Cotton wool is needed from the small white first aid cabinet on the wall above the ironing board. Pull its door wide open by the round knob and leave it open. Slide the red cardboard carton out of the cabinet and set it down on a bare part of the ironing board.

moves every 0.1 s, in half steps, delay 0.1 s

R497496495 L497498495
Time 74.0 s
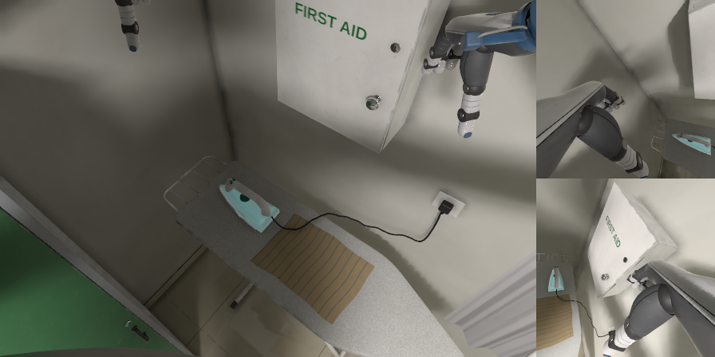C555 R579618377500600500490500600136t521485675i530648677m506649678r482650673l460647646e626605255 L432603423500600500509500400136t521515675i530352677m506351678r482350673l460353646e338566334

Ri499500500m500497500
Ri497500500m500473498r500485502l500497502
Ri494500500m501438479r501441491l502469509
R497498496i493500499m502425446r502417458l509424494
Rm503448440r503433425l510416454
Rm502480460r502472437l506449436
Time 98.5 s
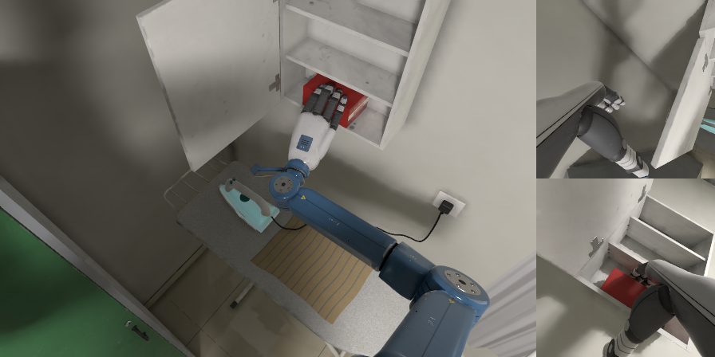C555 R532699441540547579521411542136t521481672i531662669m506663669r483661667l460653642e582685300 L442570421481597484529490405136t521515675i530352677m506351678r482350673l460353646e387551327

hold
hold
hold
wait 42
R501494494i499496501m500498500r499498500l500501499
R498486490t500494498i499500498m500501498r499502498l500505496
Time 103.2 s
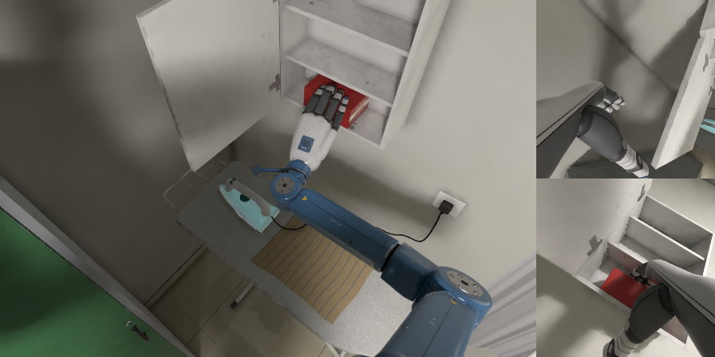C555 R532699441540547579521411542136t521481672i531662669m506663669r483661667l460653642e582685299 L442570421481597484529490405136t521515675i530352677m506351678r482350673l460353646e387551327

R487480478t500486495i499507494m500506495r500507495l501507495
R473480465500500500500t501482491i499511492m500510493r500508493l499514489
R464482454496498491500t500487493r500508493l499511491
R463486450489494478500t500493495i500504497m500504497r500507495
R469488459480488461500t499497497l499505495e527470503 L495498493
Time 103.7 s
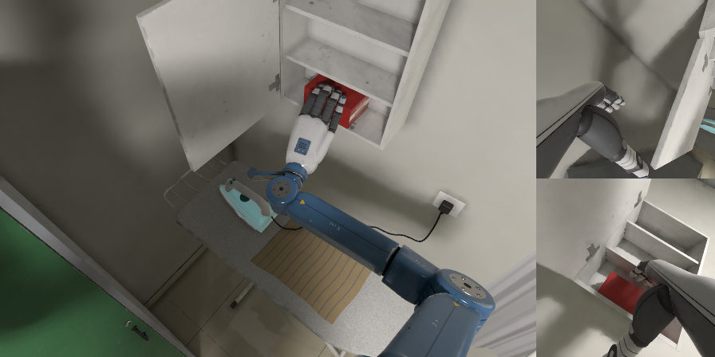C555 R529696435541547578520412543136t522463664i530671662m506671663r482668659l460664633e583685298 L442570421480597484529490405136t521515675i530352677m506351678r482350673l460353646e387551327

R477490468471484449500e538454507
R485490478468480441500e543444510
R490492482466480442500e540444508
R495488487466480442500e537440511
R496486491466480442500e533438514 L495498495
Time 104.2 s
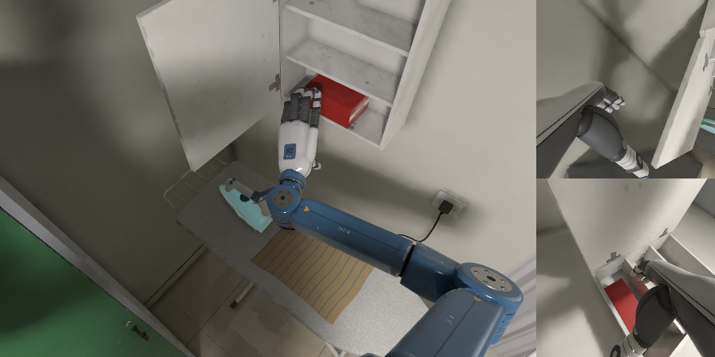C555 R524694427551545573476425562136t520461661i530672661m506672662r482673657l460667631e592675298 L442570421481597484529490405136t521515675i530352677m506351678r482350673l460353646e387551327

R499484496468478441500e532436516
R503484504468478443500
R509486513466480444500 L495498495
R510488518467480446500
R511492522472482453500
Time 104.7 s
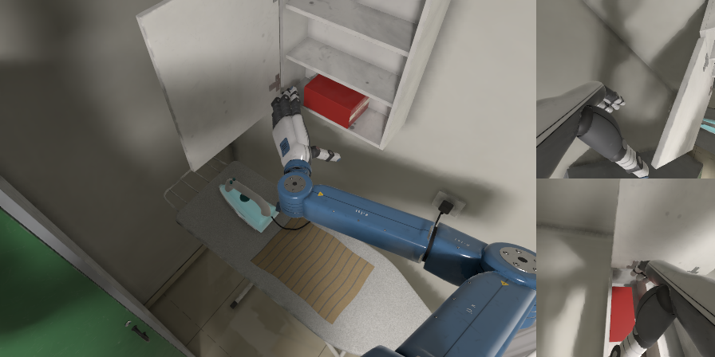C555 R526691428561535571436469570136t519461661i530672661m506672662r482673657l460667631e600660302 L442570421481597484529490405136t521515675i530352677m506351678r482350673l460353646e387551327

R509492523478486462500
R503494514485492478500
R498494502
hold
hold
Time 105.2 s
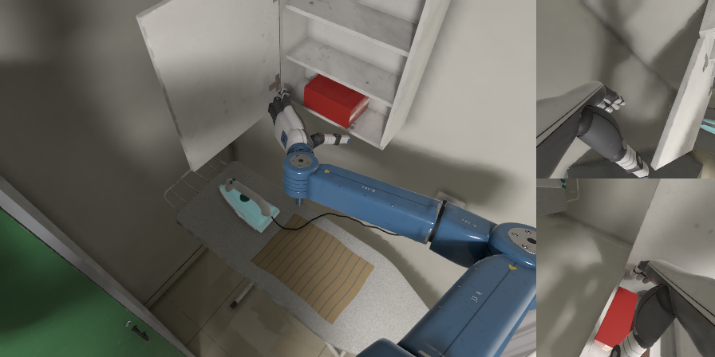C555 R528691432564529571425501566136t519461661i530672661m506672662r482673657l460667631e600652306 L442571421480597484529490405136t521515675i530352677m506351678r482350673l460353646e387551327

hold
hold
hold
R494500499
hold
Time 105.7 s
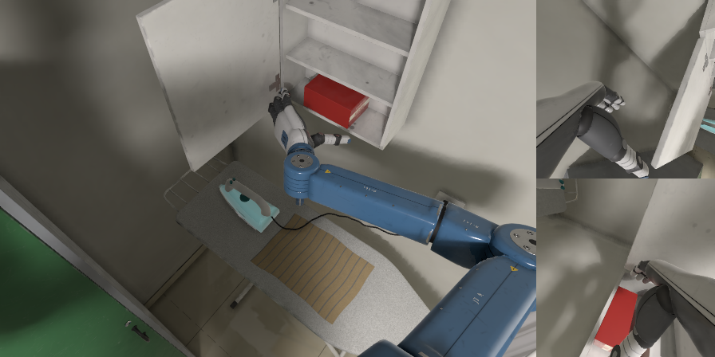C555 R528690432563529572425500566136t519461661i530672661m506672662r482673657l460667631e601652305 L442570421481597484529490405136t521515675i530352677m506351678r482350673l460353646e387551327

hold
hold
hold
R512496518t502503502i500496503m500497503r500496503l500499501
R529496541t502502501i500498501m500499500e495488513
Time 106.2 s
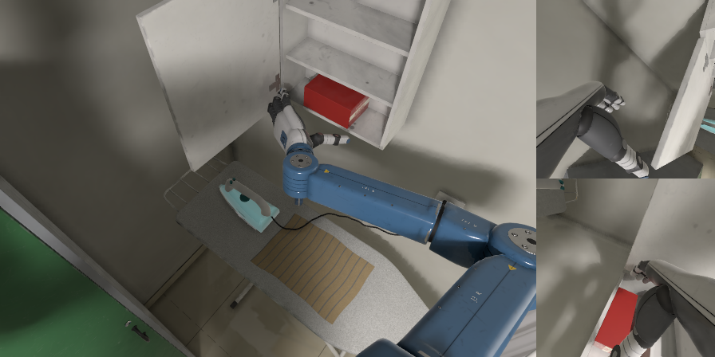C555 R527691432563530572425500566136t519461661i530672661m506672662r482673657l460667631e600653306 L442570421481597484529490405136t521515675i530352677m506351678r482350673l460353646e387551327

R542496557t501507504i500496502m500498501
R544498554t500501500i500498502m500497502r500498502l500499501
R540500545t500504501i500497503m500496504r500495504l500496504
R531496533t500502501i500497504m500496504r500495504l500494505
R515494515t500504502i500495504m500495504r500495503
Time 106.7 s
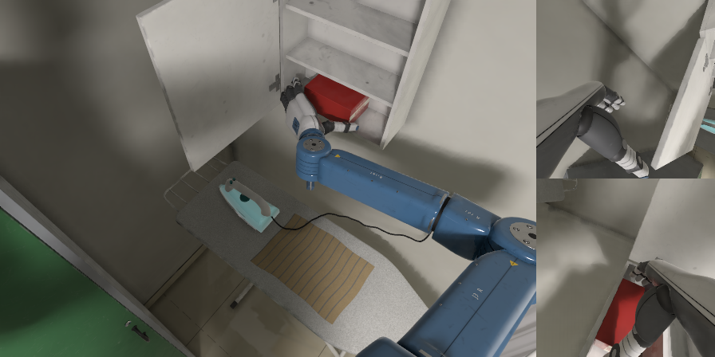C555 R537691445564530571426500567136t521466664i530667664m506668665r482667662l460663634e600650307 L442571421481597484529490405136t521515675i530352677m506351678r482350673l460353646e387551327

Rt500503503i500495504m500495504
Rr500499501
Rt501502501i500497502m500497502r500498502l500499501
Rt501503502i500494504m500495504r500496503l500496503
Rt500504502i500494504m500495503r500495503l500495504
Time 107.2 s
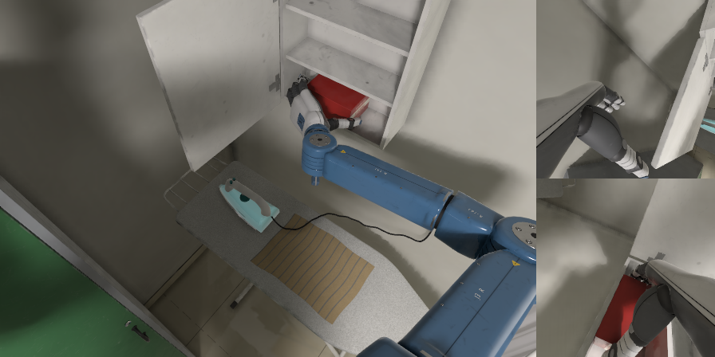C555 R539690447563530571425500566136t521471667i530661670m506662670r483662665l460659638e600650307 L442570421481597484529490405136t521515675i530352677m506351678r482350673l460353646e386551327

Ri500499500m500494503r500495503l500495503
Rt500499499m500494503r500495503l500495503
Rm500495503r500495503l500495503
Rt500503501i500498501m500500499r500496502 L496498493
Rt500510504i500494503m500499499
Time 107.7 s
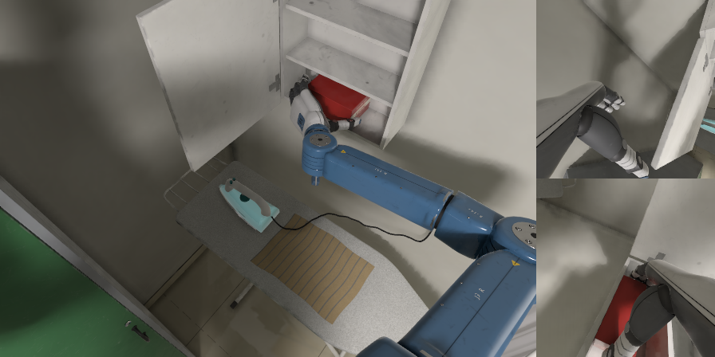C555 R539691447563530572425500566136t521472668i530659671m506654676r483654670l460650643e600650307 L442571421481597484529490405136t521515675i530352677m506351678r482350673l460353646e387551327

Rt500517506i500491504m500497500
Rt500516504i500491503m500494501r500496501
Rt500513503i500490503m500493501
Rm500492501r500494502
Rt499509502
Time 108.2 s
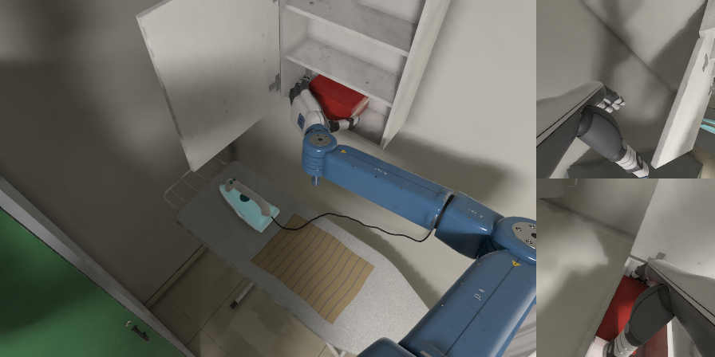C555 R539691447564530571425500566136t522480672i530656672m506655674r483655670l460648645e600649307 L442570421481597484529490405136t521515675i530352677m506351678r482350673l460353646e387551327

R495496497
R490494490
R482492479
R473492467
R465494456
R459494447t497508501m500492502r500493502
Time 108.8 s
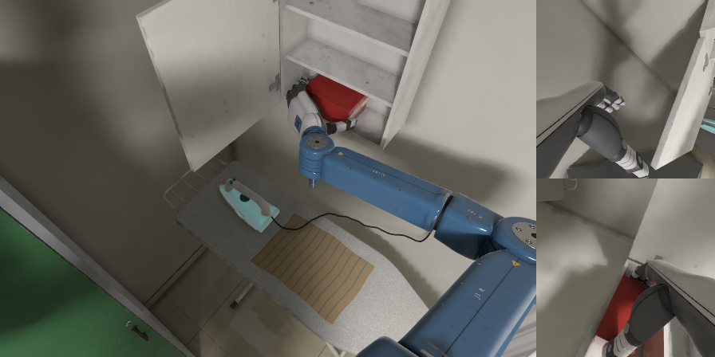C555 R536690444563530572425500566136t523481672i530656672m506655674r483654671l460648645e601650307 L442571421481597484529490405136t521515675i530352677m506351678r482350673l460353646e386551327

R454494442
R452494442e493508505
R452494444
R458494451t496507501m500492501
R465496460
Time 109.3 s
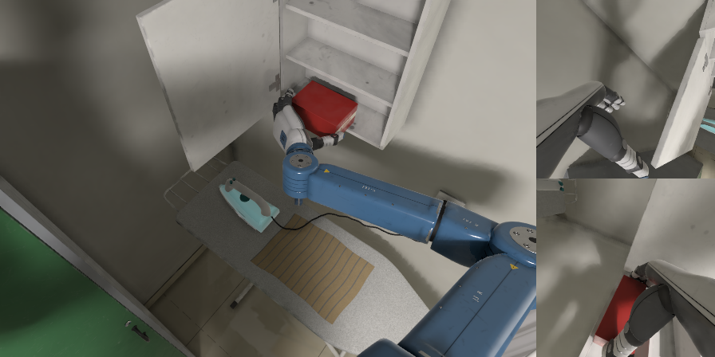C555 R526690431563530572425500566136t523480672i530656672m506654675r483654671l460648645e600652306 L442570421481597484529490405136t521515675i530352677m506351678r482350673l460353646e386551327

R479496476
R489496488
Rt494507501
hold
hold
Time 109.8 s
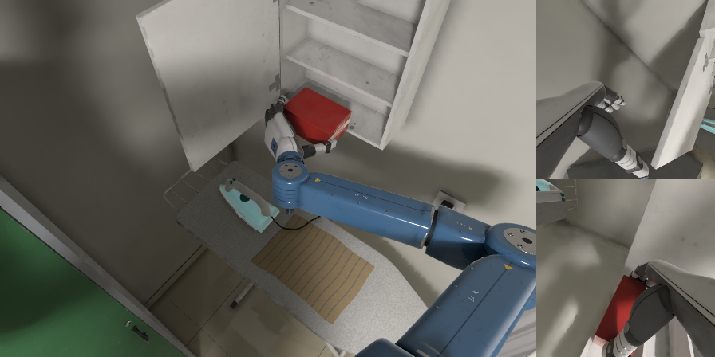C555 R521690425563530572425500566136t522480672i530655672m506654675r483653671l460648645e599653306 L442570421481597484529490405136t521515675i530352677m506351678r482350673l460353646e387551327

hold
R497494496
hold
R497494496
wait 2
R487506484t496508501m500491502r501493502
R476520472
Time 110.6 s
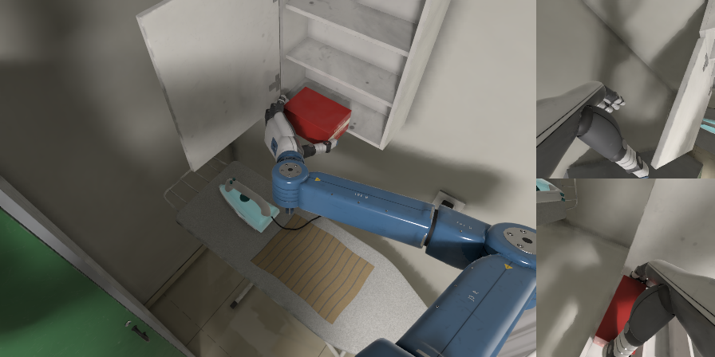C555 R521689425563530571425500566136t522480671i530655672m506654675r483653671l460648645e599653306 L442570421481597484529490405136t521515675i530352677m506351678r482350673l460353646e387551327

R467540466
R465556468502500498500
R459572467504498497500e471544506
R454584464504498499500e468550504
R447592460504496499500e462558502
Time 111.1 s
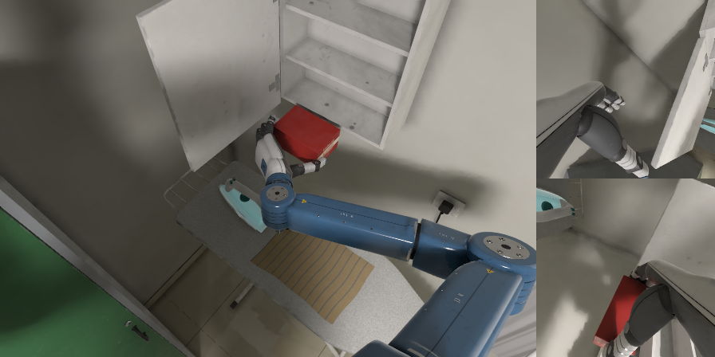C555 R513703418563529572425499566136t522479671i530655672m506653675r483653671l460648645e595661306 L442570421481597484529490405136t521515675i530352677m506351678r482350673l460353646e387551327

R438594457504496499500e455564501
R432594457502494498500e449564502
R428588457502494498500e446562505
R424586458e440562506
R421582461502496498500e436560507
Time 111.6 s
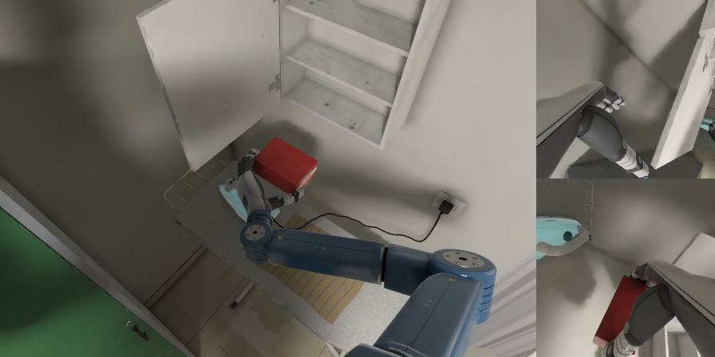C555 R498727409560527575422498563136t522479671i530655672m506653675r483653671l460648645e585676306 L442570421480597484529490405136t521515675i530352677m506351678r482350673l460353646e387551327

R415582462500494498500e432560506
R415580464e427558504
R414580466498496500500e423556503
R414580470e419552502
R415584474498496500500e414550501
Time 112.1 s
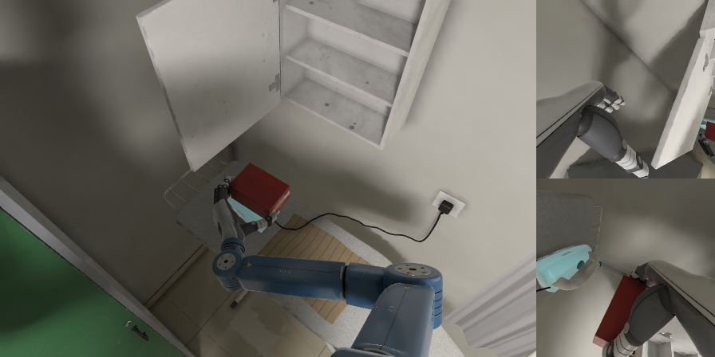C555 R477749401558527576421499561136t522479671i530655672m506653675r483653671l460648645e567692306 L442570421481597484529490405136t521515675i530352677m506351678r482350673l460353646e387551327

R418586480e412548499
R421590483e408546498
R424592487498500500500e404542497
R429596492e399540494
R436600497496502501500e396536490
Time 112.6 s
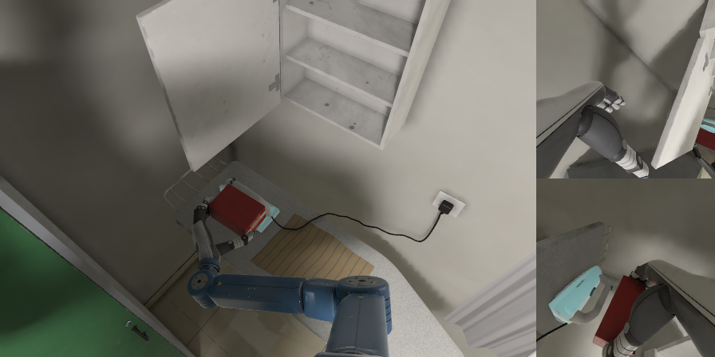C555 R457772397559527576421500561136t522479671i530655672m506653675r483653671l460648645e544704305 L442570421481597484529490405136t521515675i530352677m506351678r482350673l460353646e387551327

R445600499496502503500e396532488
R453600499496504503500e393526487
R467594500e405518486
R482584500e420512488
R494570499e439508490
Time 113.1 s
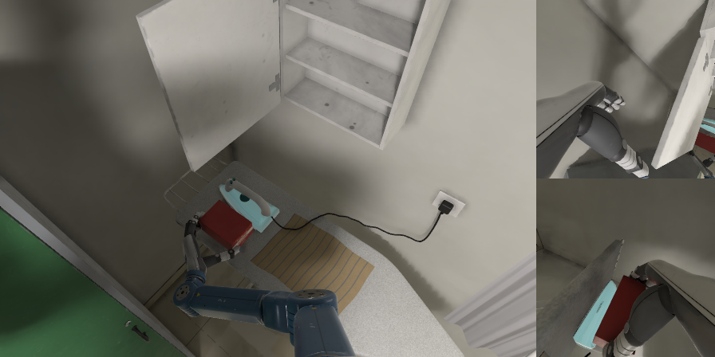C555 R446797398562528574423500564136t522479671i530655672m506653675r483653671l460648645e518712301 L442570421481597484529490405136t521515675i530352677m506351678r482350673l460353646e387551327

R500558498e449506490
R504544497e460502494
R504530497
R502514498
hold
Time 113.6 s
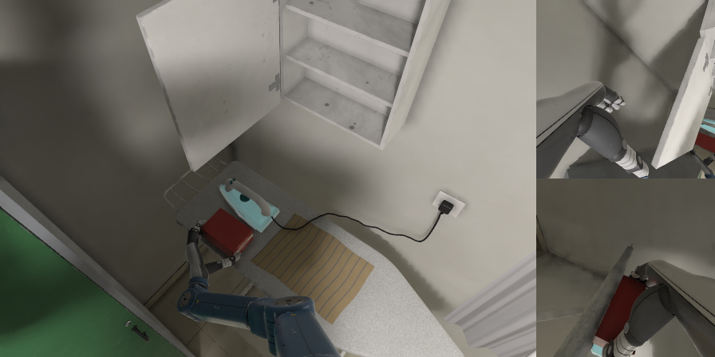C555 R445810398561529574423500563136t522479671i530655672m506653675r483653671l460648645e505714298 L442570421481597484529490405136t521515675i530352677m506351678r482350673l460353646e387551327

hold
hold
hold
hold
R502498500
hold
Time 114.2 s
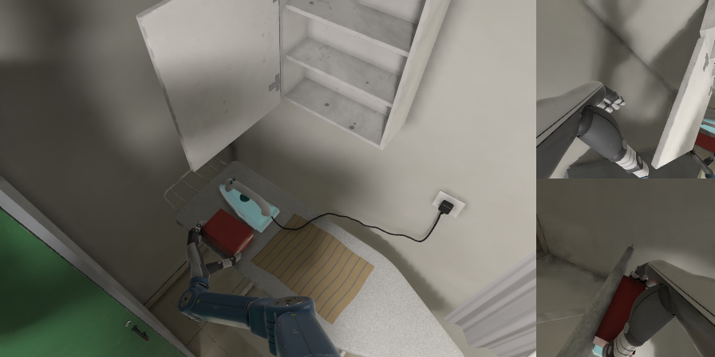C555 R445811398560530574422500563136t522479671i530655672m506653675r483653671l460648645e506714298 L442570421481597484529490405136t521515675i530352677m506351678r482350673l460353646e387551327

R502498500
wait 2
R500498498
R500502498t497506501i501494502m500494501r500495502
Rt499502501i500498501m500498501r500498501
Rt500499500i500501500m500501500r500500499
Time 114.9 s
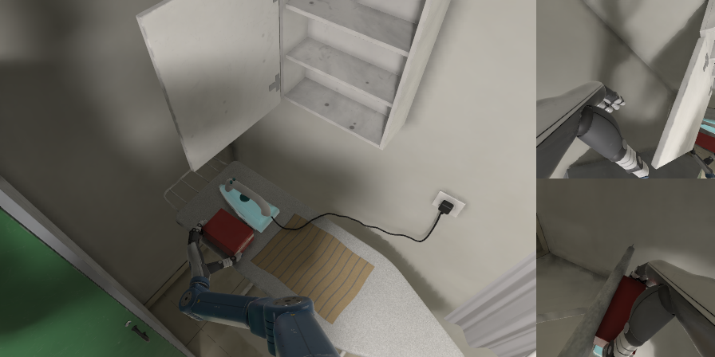C555 R446811398560529574422500563136t522479671i530655673m506653675r483653671l460648645e505714297 L442570421481597484529490405136t521515675i530352677m506351678r482350673l460353646e387551327

Ri500501499r500500499l500501499
Rt500500499m500500499r500501499l500502499
Rt500500499i500500499m500500499
Rt499498498i500503498m500503497r500503498l500503498
Rt503493495i500508494m500507494r500504497l500508494
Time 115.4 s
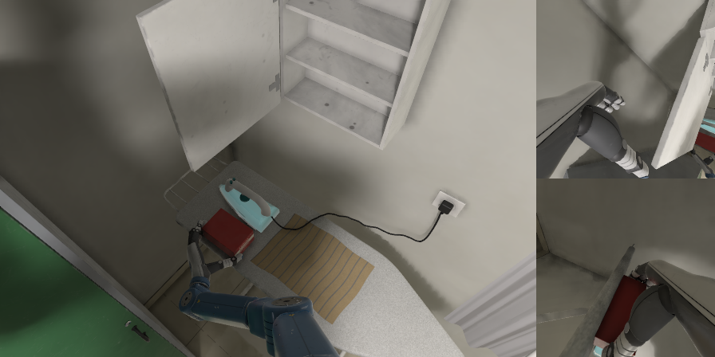C555 R446812398560529574422500563136t522476670i530657671m506656674r483655670l460651643e504714297 L442570421481597484529490405136t521515675i530352677m506351678r482350673l460353646e387551327

Rt503487493i500512491m500513490r500512491l501511491
Rt500486493i500512491m500512491r500515489l500513490
Rt497490494i500510493m500511492r500510492l499512490
Rt497496498i500505497r500508494l498508493
Rt499499499i500501499
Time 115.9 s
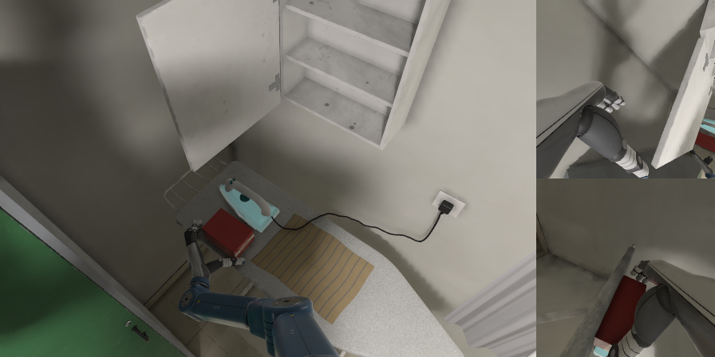C555 R445812398560529574422500563136t522458660i530673659m506672661r483671658l459669629e505714297 L442570421481597484529490405136t521515675i530352677m506351678r482350673l460353646e387551327

hold
R499496496t500499499
R491494485
R480490473
R469484459
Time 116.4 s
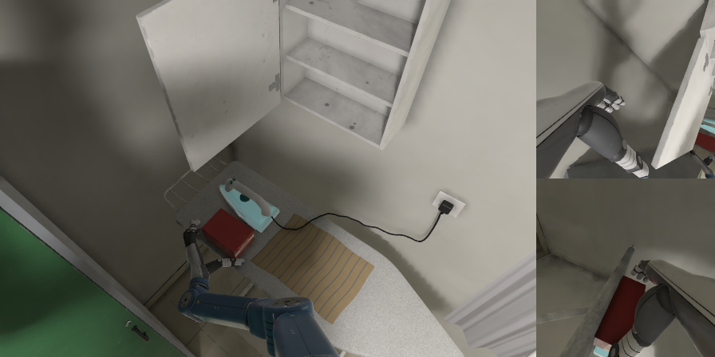C555 R444811397560530574422500563136t522458659i530673659m506674660r483675655l459670627e505714297 L442571421481597484529490405136t521515675i530352677m506351678r482350673l460353646e387551327

R464476452
R456468444
R451458440
R454454444
R462454453
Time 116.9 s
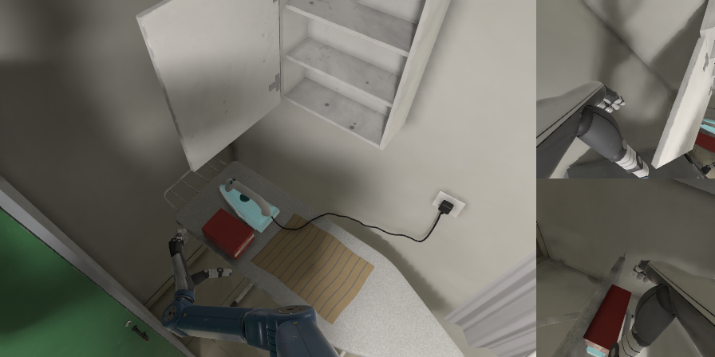C555 R434804384560530574422500563136t522458659i530673659m506674660r483675655l459670627e506716293 L442570421481597484529490405136t521515675i530352677m506351678r482350673l460353646e387551327

R470460463
R478466472e494500501
R489478484e493498505
hold
R502498498
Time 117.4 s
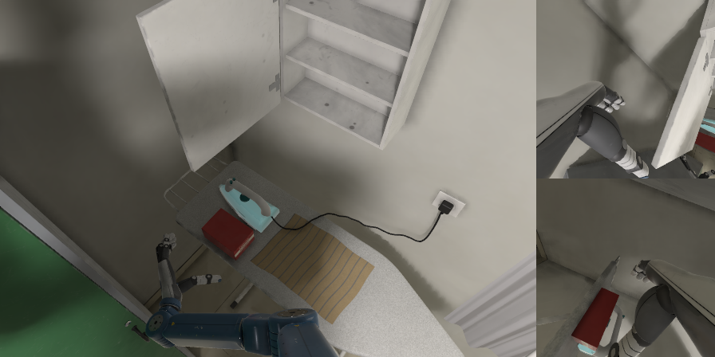C555 R428796377560530574422500563136t522458659i530673659m506674660r483675655l459670627e507717292 L442570421481597484529490405136t521515675i530352677m506351678r482350673l460353646e388551327

hold
hold
hold
hold
hold
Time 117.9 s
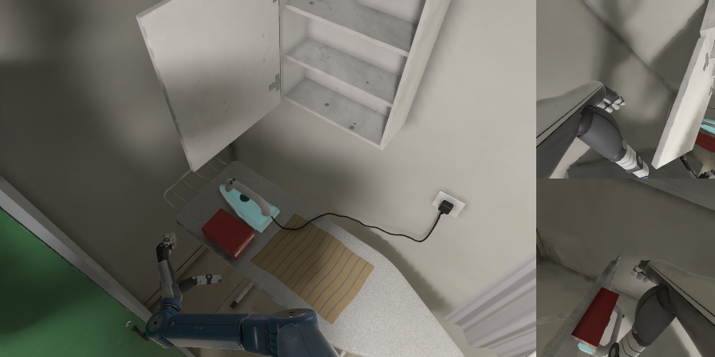C555 R428797377560529574422500563136t522458659i530673659m506674660r483675655l459670627e507717292 L442570421481597484529490405136t521515675i530352677m506351678r482350673l460353646e387551327

hold
hold
hold
hold
hold
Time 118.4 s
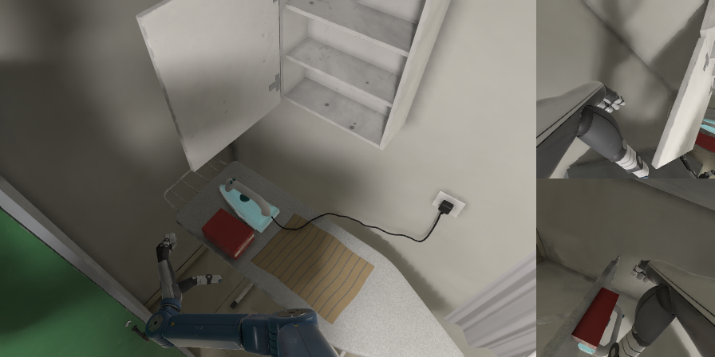C555 R428797377560529574422500563136t522458659i530673659m506674660r483675655l459670627e507717292 L442570421481597484529490405136t521515675i530352677m506351678r482350673l460353646e387551327

done
